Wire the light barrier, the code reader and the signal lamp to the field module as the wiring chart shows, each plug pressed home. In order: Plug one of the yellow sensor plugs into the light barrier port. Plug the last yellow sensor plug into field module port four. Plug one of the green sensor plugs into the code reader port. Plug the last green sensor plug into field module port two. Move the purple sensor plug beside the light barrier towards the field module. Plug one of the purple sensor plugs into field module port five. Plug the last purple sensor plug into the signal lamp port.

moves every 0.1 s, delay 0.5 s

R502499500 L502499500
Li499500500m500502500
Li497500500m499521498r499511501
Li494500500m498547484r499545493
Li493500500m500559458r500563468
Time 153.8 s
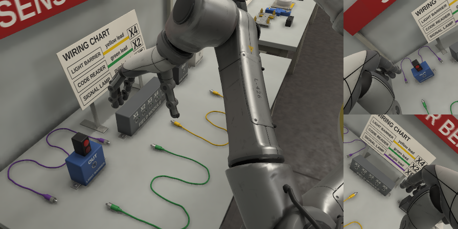C539 R542598479500600500407501537104t509490633i525612635m507613635r489613631e604566545 L485593375500600500593500462104t509510633i525388635m507387635r489387631e535593297

Lm501542454r501555444
Li497500500m502518466r502526449
Lm501504486
Lm500502493
R501500501 Lt501498501i500503501m500500495r500499497
R504500506 L503503506499503501500t501494501i500507501
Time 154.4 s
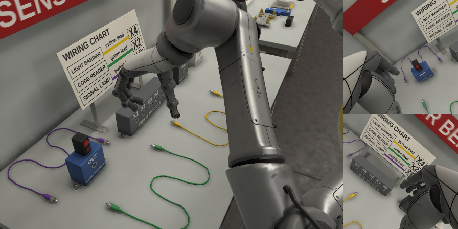C539 R542598478501600500407501537104t509490633i525612635m507613635r489613631e604566545 L485593375500600500593500462078t509510633i518387634m505444607r487443613e535593297

R508499513 L505509513497508501500t501491501i500510501
R512499521 L508517523496515502500t502490500i500510500
R516500529 L509523532495520504500t501493500i500510500
R520500534 L511528538494524505500i500510497
R521499537 L513531540493526506500t501498498i500511493
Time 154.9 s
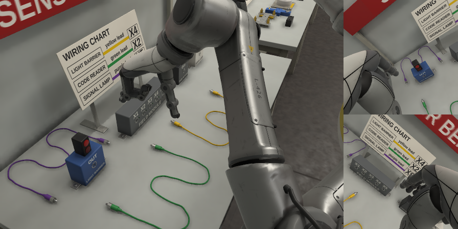C539 R542598478501600500407501537104t509490633i525612635m507613635r489613631e604566545 L485593375500600500593500462073t509510633i516388634m506453582r489457572e535593297

R520498536 L512533541494527507500t501494499i500510490
R519499532 L511534541495527507500t502491496i500510491
R517499526 L510534540496527507500t502490494i500509495
R514499521 L509534539497527508500t503490490i501510498
R511499517 L509534538498528508500t503490492i501506500
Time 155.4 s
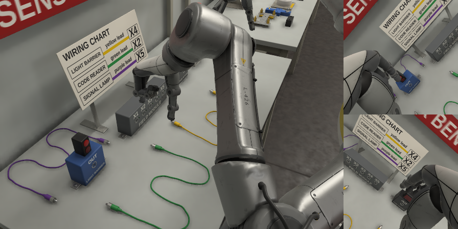C539 R549599493500600500407500537104t509490633i525612635m507613635r489613631e618568552 L489606391492599491574500432052t511498634i516408634m507453580r489456571e530600303

R508500514 L509533537499528509500t502490495i501505500
R505500508 L509533537500527509500t502492498i501505500
R503499503 L510533538501527509500t501494500i500504500
L510534538502527509500t501495500
L511536537502527509500
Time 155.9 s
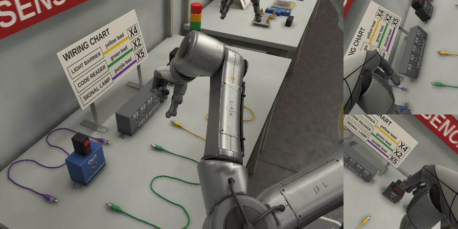C539 R557598508500600500407500537104t509490633i525612635m507613635r489613631e639571559 L493625413473596490530499405030t514484626i517424624m507453580r489456571e524613315

L510536536503528509500
L508535536504527508500t500497499i501504499m500500499
L507535534505523506500t500498500i500501500m500500501
L506534530504518505500t500498499i500502499m500501500
L505532525503512503500t500499500i499499500m500500501
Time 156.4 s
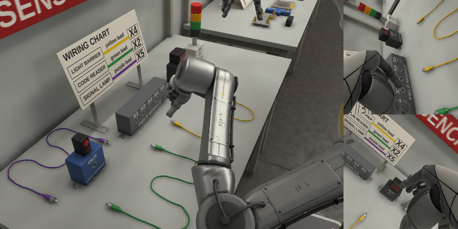C539 R559598512500600500407501537104t509490633i525612635m507613635r489613631e644571560 L497643435456590509479499402016t516473623i518429624m507453580r489456571e522627325

L505528520502506501500t500499500i500499500
L504522514
R501499498 L502516509
L501508505
L501503501
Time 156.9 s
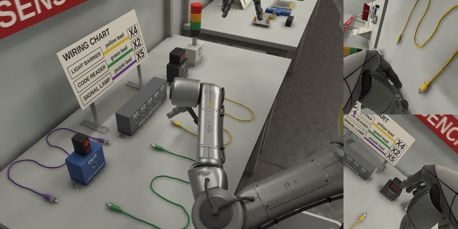C539 R559598512501600500407501538104t509490633i525612635m507613635r489613631e644571559 L501662455454583533440499420012t516470622i518430623m507453580r489456571e522638336

L501500499500501501500
hold
L500499499500500500500
hold
hold
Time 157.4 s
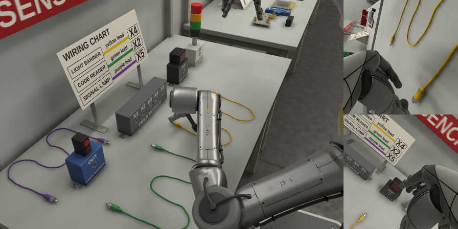C539 R559598512500600500407501538104t509490633i525612635m507613635r489613631e644571559 L502672462455582535438500422012t516469622i518429624m507453581r489456571e524645342

L501498498
R501498498
L501498498
R501499498
hold
hold
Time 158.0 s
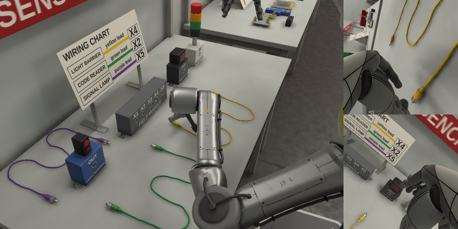C539 R559598512501600500407501538104t509490633i525612635m507613635r489613631e644571559 L502672462455582536437499422012t516469622i518429624m507453581r489456571e524644342

L501503499
L501507499
L500510500
L500512500
L501513499
L501513499
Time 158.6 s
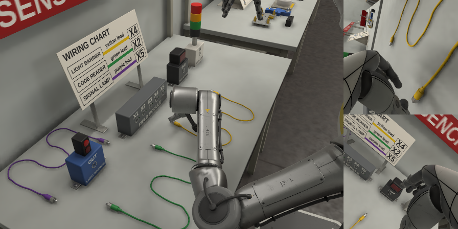C539 R559598512500600500407501538104t509490633i525612635m507613635r489613631e644571559 L502672462455582536437499422012t516469622i518429624m507453581r489456571e524644342

L501511500
L502509500
L502507499
L501505499
hold
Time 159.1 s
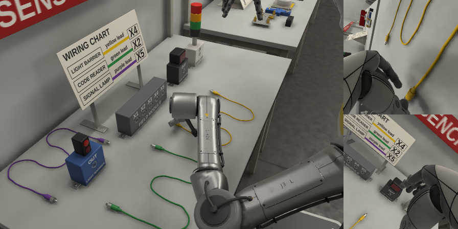C539 R559598512501600500407501537104t509490633i525612635m507613635r489613631e644571559 L502678462455582536437499422012t516469622i518429624m507453581r489456571e525647342

hold
hold
L501502498t500497500i500503501
Lt501495500i501504501
hold
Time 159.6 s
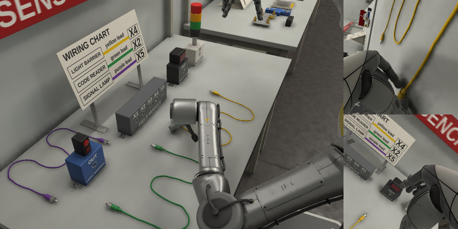C539 R559598511500600500407501537104t509490633i525612635m507613635r489613631e644571559 L502682462455582536437500422012t516469622i518430623m507453581r489456571e527650342

Lt501495500i501505500
Lt501495500i501506500
Lt501495500
Lt501495500i501505500
L500503497t500497499i501505498m500500499
Lt501490496i502512494m500500497r500500498
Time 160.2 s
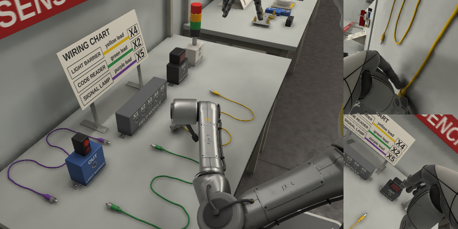C539 R559598512500600500407500538104t509490633i525612635m507613635r489613631e644571559 L503682462455582536437500422007t517465622i518431624m507453580r489456571e527650342

L500502498t502483492i504519489m500500496r500500497
L500495498t502481492i504519490r500500497
L501485498t502481492m500500497r500500497
L501473498t501484493i498516492m500500497r500500497e494490502
L499464496t501490496i494511495m500500497r500500497
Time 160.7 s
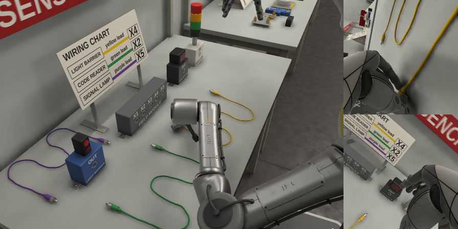C539 R559598512500600500407501538104t509490633i525612635m507613635r489613631e644571559 L503682462455582536437500422001t518461622i518434624m507453580r489456571e527650342

L492462486500499500500t501493498i495508496m500500497r500499497
L485468473500497499500i501508497m500500497r500499497
L479481464500496499500t502489496i502510496m500500497r500499497
L474493459499496499500t502487495i502512495m500500497r500499497
L473499456499496499500t502485494i502514494m500499497
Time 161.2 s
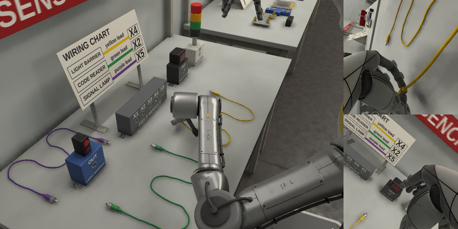C539 R559598511501600500407501537104t509490633i525612635m507613635r489613631e644571559 L502674462455582536437499422000t518460621i521435623m507453574r489456566e525647342

R501499499 L473500455499495499500t501491496i501509496r500499498
L473499455499495499500i501508497m500499498r500499499
L473498456499496499500m500499499
L474498456499496499500
L473499455499495499500
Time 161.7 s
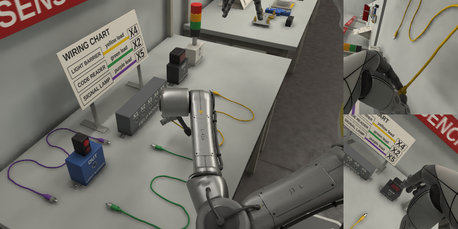C539 R559598511500600500407501537104t509490633i525612635m507613635r489613631e644571559 L492663445454583533442500419000t518460622i519436623m507453570r489454561e524637330

L473500455499495499500
L472500456499495499500
L472504459499495499500
L471509465499496499500
L470513475499497499500
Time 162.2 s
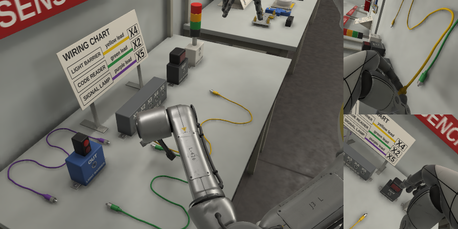C539 R559598511500600500407501537104t509490633i525612635m507613635r489613631e644571559 L477663420453584528449500414001t518461622i519435623m507451567r489453560e529631313

L470514486499497499500t502490496i502509496
L474510498t502488495i502511495
L479505505t502486494i502513494
L485501507t502484493i502514493
L491500506t502482492i503516492
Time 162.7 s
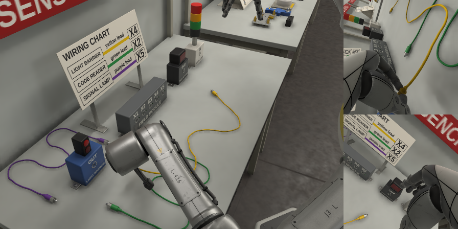C539 R559598511500600500407500537104t509490633i525612635m507613635r489613631e644571559 L463665399453585524456500410001t518461622i519435623m507451567r489453560e533627304

L496499503t502484493i503515493
Lt502489496i502509496
Lt501491497i501507497
hold
hold
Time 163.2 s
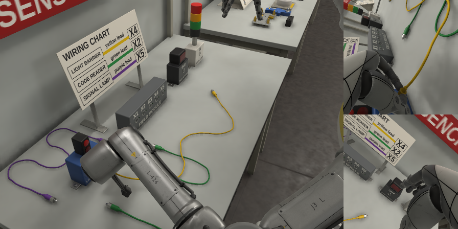C539 R559598511501600500407501537104t509490633i525612635m507613635r489613631e644571559 L449671398453586522458500409001t518460622i519436623m507451567r489453560e529629312

L499499500
L497500501
L497500501
L497499501
L497499501
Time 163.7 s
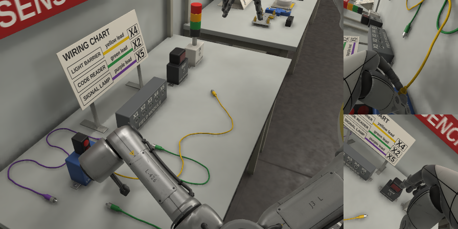C539 R559598511501600500407501538104t509490633i525612635m507613635r489613631e644571559 L448671398453586522458500409001t518461622i519435623m507451567r489453560e528629314

L497499502
L499499502
L500499501
L499499501
L499499501
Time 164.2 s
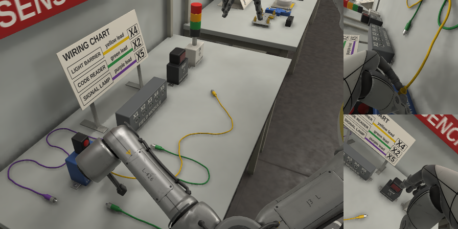C539 R559598511501600500407501538104t509490633i525612635m507613635r489613631e644571559 L446671399453586522458500409001t518461622i519435623m507451567r489453560e527630315

L499499501t502490496i502508497
L499499501t502488495i502510496
L499499501t502486494i502512494
L499499501t502484493i502514493
Lt503482492i503516492
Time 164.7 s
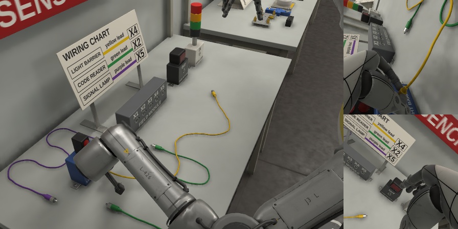C539 R559598511500600500407500537104t509490633i525612635m507613635r489613631e644571559 L445671399453586522458500409001t518460622i519435623m507451567r489453560e526630317

Lt503480491i504518491
L499499501t503480491
Lt503480491
Lt503480491
L502498502
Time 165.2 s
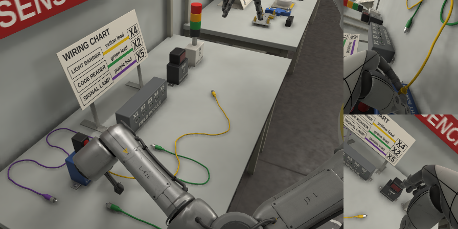C539 R559598511500600500407501537104t509490633i525612635m507613635r489613631e644571559 L444671400453586522458500409001t518460622i519436623m507451567r489453560e526630318

hold
Lt505479490i492514491
L501499503t506479490
L499499504t507478490
L497498503500500501500t507479490i498515492
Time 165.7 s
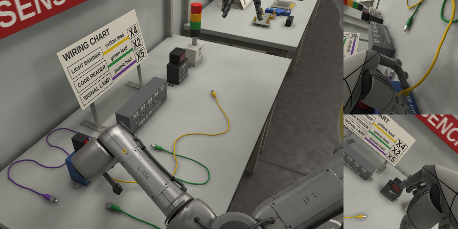C539 R559598511501600500407501537104t509490633i525612635m507613635r489613631e644571559 L443671399453586521459500409000t518461622i530440622m507451567r489453560e526630318

L496498503t507479490
L496498503t507479490i501516492
L495497503t507479490i503516492
L495498503t507479490
L495498503t507479490
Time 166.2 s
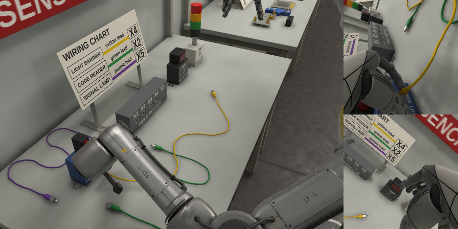C539 R559598511500600500407500538104t509490633i525612635m507613635r489613631e644571559 L444672400453586521458500409001t518461622i522437623m507451567r489453560e525630319

L495498503t507479490
L494498503t507479491
L494498503t507480491
L500500500500500500500t502481492i504519490
L501499500t502481492
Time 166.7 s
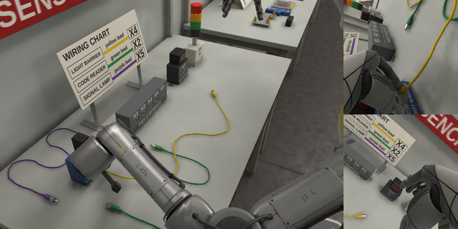C539 R559598511500600500407500537104t509490633i525612635m507613635r489613631e644571559 L443671401453586521458500409001t518461622i519436624m507451567r489453560e525630320

Lt502481492
Lt502480492i504518490
Lt502480492
Lt502480491
Lt502481491
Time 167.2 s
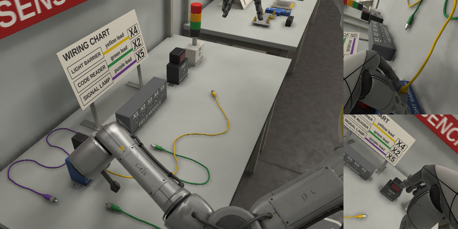C539 R559598511501600500407501538104t509490633i525612635m507613635r489613631e644571559 L442671401453586521458500409001t518461622i519436624m507451567r489453560e524630321

L501499500500500501500t502481491
L502498500t502481491
Lt502481491
Lt501487495i502512494
Lt501491496i501508496
Lt501491496
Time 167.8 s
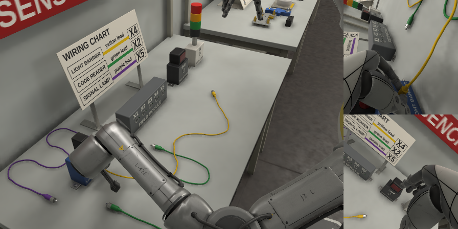C539 R559598511501600500407501538104t509490633i525612635m507613635r489613631e644571559 L442671401453586521458499409001t518461622i519436623m507451567r489453560e524630321

Lt501491496
Lt501491497
hold
L502499500
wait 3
Ri498500500m499490500r500496501
Ri495500500m498463491r499475498
Ri493500500m499441467r499439478
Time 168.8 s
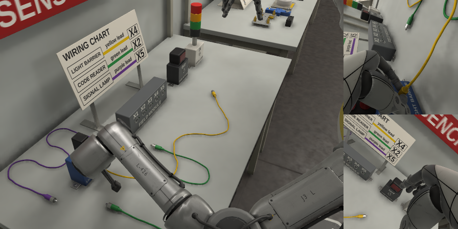C539 R559598511501600500407501538104t509490633i525612635m507613635r489613631e644571559 L442671401453585521458499409001t518461622i519436623m507451567r489453560e525630320

Ri494500499m501449450r500437450
Rm501473460r502460445
Rr502489462
Rm501498493r501501487
Rm501499494r500500495
Rr500500498 Lt501489495
R502501497498500500500m500500498 Lt502487494i502510495
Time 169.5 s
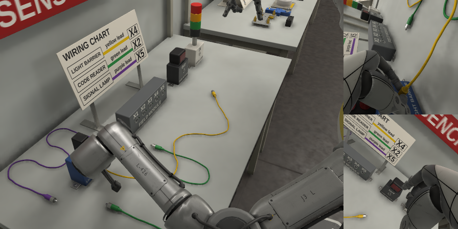C539 R559598511501600500407501538077t509490633i518611635m505554605r487554610e644571559 L442671401453586521458499409001t518461622i519436623m507451567r489453560e525630320

R502504491494501499500 Lt502485493i503512494
R502508484489502499500 Lt502483493i503514493
R503511477484502498500e498505501 Lt502481491i503516491
R504512470478504496500e499504501 Lt502480491i502517491
R506512463472507494500e498508502 Lt502480491
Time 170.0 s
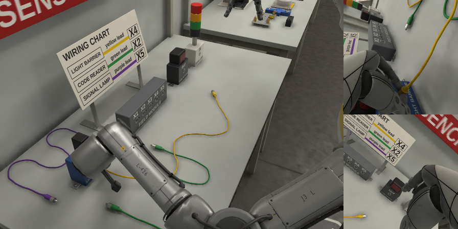C539 R559598511501600500407501538071t509490633i517608636m507547581r489543572e644571559 L442671401453586521458499409001t518461622i519436623m507451567r489453560e525630320

R507510458467509492500e498511503 Lt503480491
R507506454462513489500e497513503 Lt502481491i503516491
R505500453457517484500e498514504 Lt502480491i503517491
R502492455452522479500e499516504 Lt502486494i502511495
R496484461449527474500e500517504 Lt502488495i502509496
